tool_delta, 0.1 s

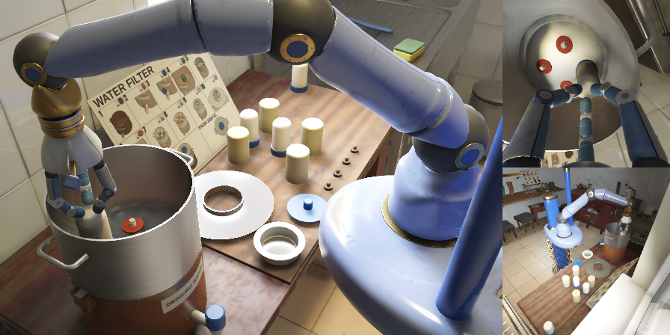R -271 529 580, 0 100 0, -98 0 21, 15, tips 0 -16 147, 14 8 147, -14 7 146. Base. Camera 805, -1 62 79, 100 1 0

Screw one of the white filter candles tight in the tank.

R500500500500500448501t500499500i500500500m500500500 B500500500
